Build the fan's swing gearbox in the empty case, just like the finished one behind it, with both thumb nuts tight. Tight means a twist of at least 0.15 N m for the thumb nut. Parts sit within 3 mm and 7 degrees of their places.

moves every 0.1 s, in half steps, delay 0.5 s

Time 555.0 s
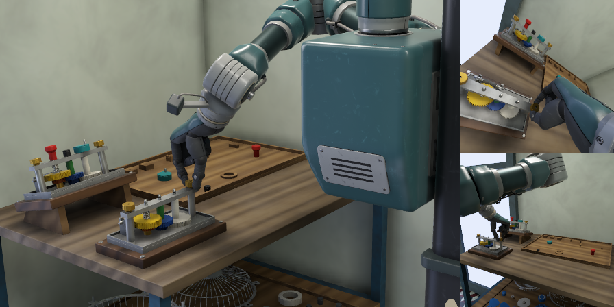C516 R475606583500600501438500578006t514531624i515560625m506544563r490543556l478542551e539532626

Rt493502500i504481491
R508500494499502499500
R507500493499504499500i503480491
R509500492501506499500t493502499
R509500492501508499500
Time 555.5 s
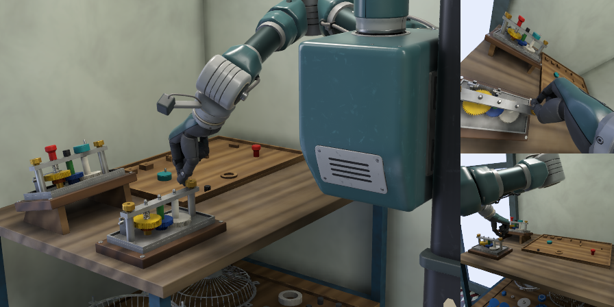C516 R474606584499600500445499583000t525554616i517553623m506545563r490543556l478542551e536533625

R509500492499510499500t493503499i504479490
R509500492499510499500
hold
hold
R504498498
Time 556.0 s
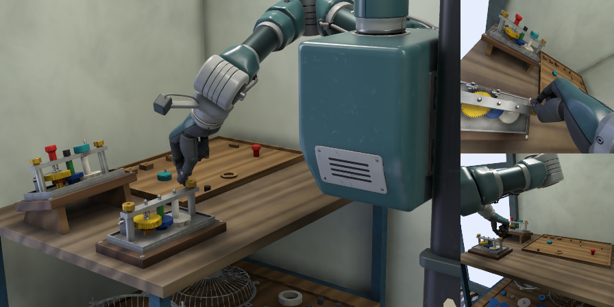C516 R474606584500600501448499586000t525554616i517554624m506545563r490543556l478542551e535533624

R500496500t493503499
R499492499501496499500i504479490
R500488497500490500500
R501482496500484500500t490485507i499506502m500498512r500497510l500497509
R500500497500500500500t490488507
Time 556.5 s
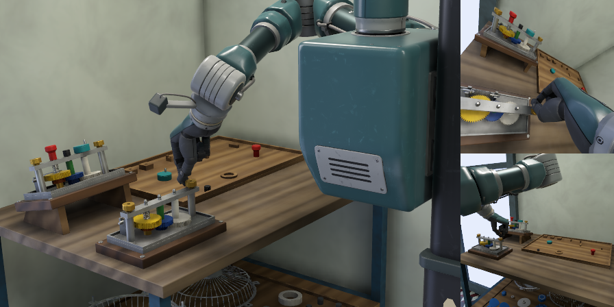C516 R474606584499600500454499589000t525555617i517554624m506545563r490543556l478542551e534533624

Rt490490506
Rt491493504
Rt493497501i501490497m500500499
Rt495507497i503480493m500500497r500500497l501501498
Rt496513493i505474489m500500498
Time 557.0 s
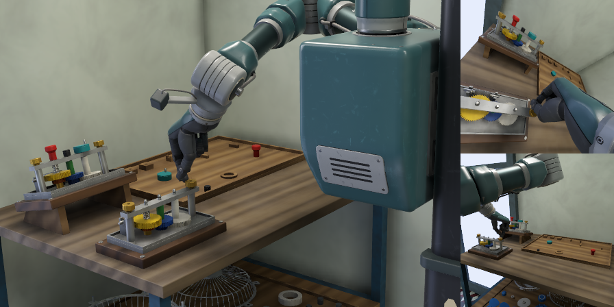C516 R474604584500600500448500585000t525552618i517551624m506545565r490542557l479541552e536532624

R507504498501494499500t496508495i504481491m500500498r500500498l501500498
R507504498501484499500t494492500i501497497m500500501r500500501l500500501
R507504495500478500500t491477503i498512500m500500502r500500502
R508502494499474499500t490474504i495514500l500500502
R509500492499476499500t490471505r500500502
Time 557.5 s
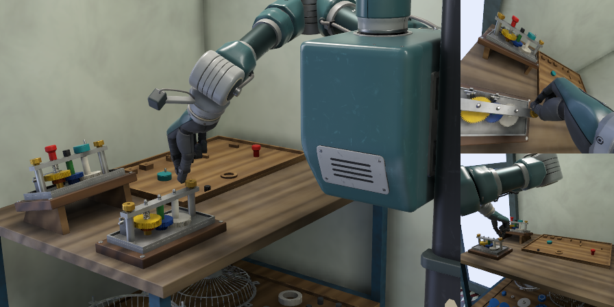C516 R473604584500600500451500587000t522550622i516557626m506543573r490540565l479539559e535532624

R514502491499480499500t489468505
R515504492501486499500t488465505
Rt490469504
Rt498492501
Rt503507500
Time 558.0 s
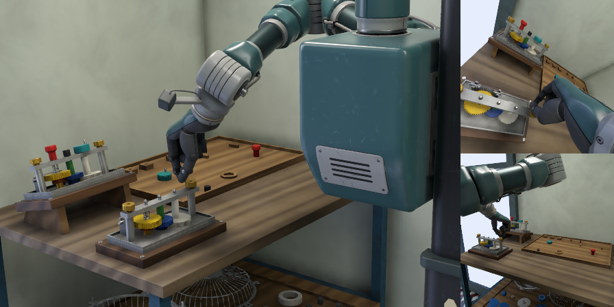C516 R473605584500600500439500579000t523547619i516564625m506543574r490540565l479539559e539532626

Rt505513500
R500498497500500500500
hold
R500500497
R501502496
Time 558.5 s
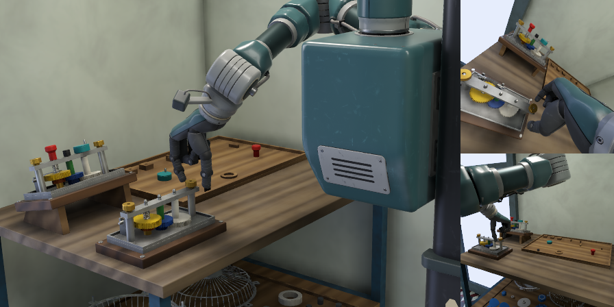C516 R475605584500600500431500573032t510510624i515570625m506543574r490540566l479539559e542532627

R500506494
R500508494
hold
hold
hold
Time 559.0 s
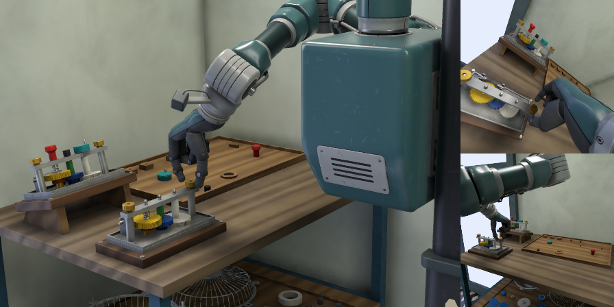C516 R475605584500600500431500573019t515523624i515570625m506543574r490540566l479539559e542532627

R500500497
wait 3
R503500497
hold
R501498499
hold
hold
R500500497
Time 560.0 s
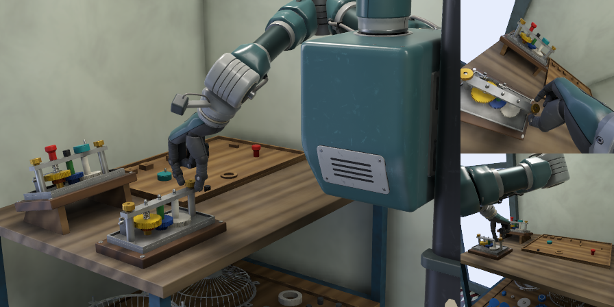C516 R475606583500600500431500573019t515523624i515570625m506543574r490540566l479539559e541533627

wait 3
Rt500504500i500495500
hold
Rt500504500
Rt500504500i500495500
Rt500504500i500495500
Rt500504500i500495500
Rt500502500i500495500
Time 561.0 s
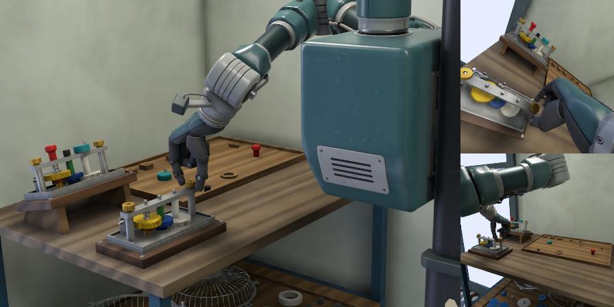C516 R475606583500600500431500573018t515523624i515569625m506543574r490540566l479539559e541533627

Rt500503499i500497499
Rt500507498i501493498m500500498r500500498l500500499
Rt501512497i502489496m500500497r500500497l500500497
hold
Rt501512497i502488496m500500497r500500497
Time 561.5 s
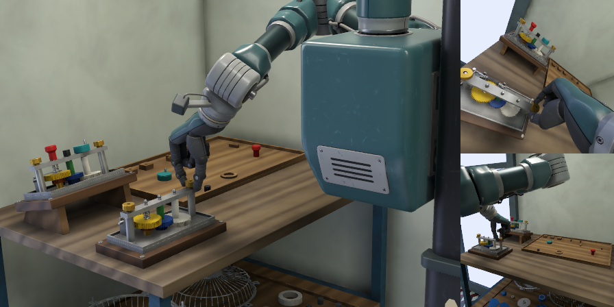C516 R475606583500600500431500573009t515529625i516562626m506543574r490540566l479539559e541533627

Rm500500497r500500497l501501498
Rm500500497l501501498
Rm500500497r500500497l500501498
hold
Rm500500497r500501497l500500498
hold
Rm500500497r500501498l500501498
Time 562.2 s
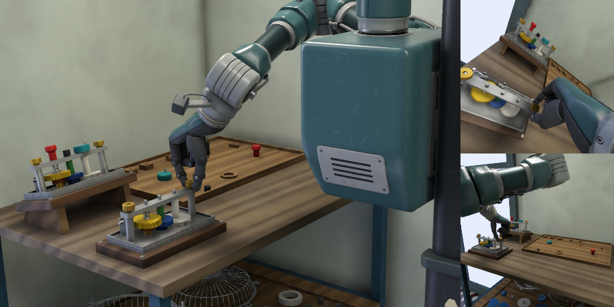C516 R475606583500600500431500573007t515530624i516561625m506544570r490540562l479540556e541533627

hold
Rm500501498r500501498l500501498
hold
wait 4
Rt501506498i501494498m500500501r500500501l500500501
Rt500496500i500504500m500500502r500499502l500499502
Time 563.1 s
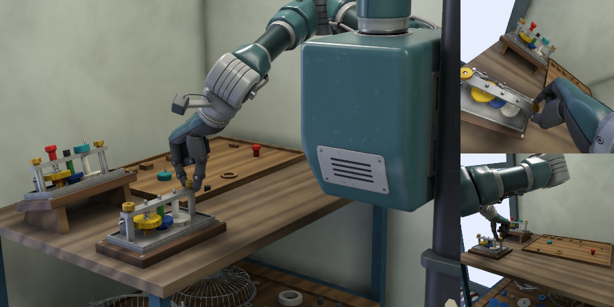C516 R475606583500600500431500573008t515530624i516561625m507545563r490542556l478541551e541533627

Rt498495500i501505500m500500503r500499503
Rt494497500i506503500m500500503l501499502
Rt489502500i511498500r500500502
Rt487506500i513494500m500500502r500500502l501500502
Rt491508500i509493500
Rt498509500i501492499m500500502
Rt507511499i495489497r500500501
Rt510512498i492487496
Rt512507499i495492497l500500501
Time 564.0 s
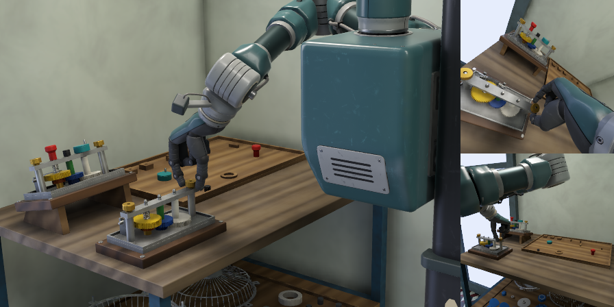C516 R475606583500600500431500573013t509526624i522564625m507545567r490541559l479540553e541533627

Rm500500501
Ri497496498r500500501
Rt508506498i496496498
Rt508507497i496496498
Rt508509496i496496497
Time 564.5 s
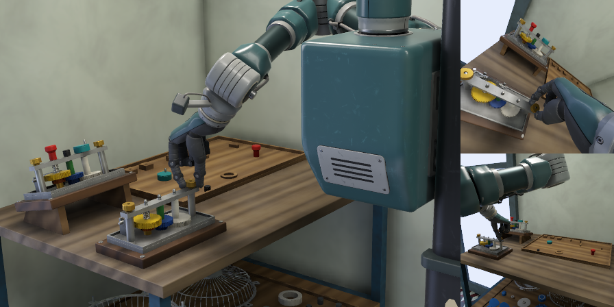C516 R475606583500600500431500573000t504537624i526552624m507545569r490541561l479540555e541533627

Rt508509496i496496497
Ri496495498
Rt506509497
Rt499493501i497508502
Rt497488502i498512502
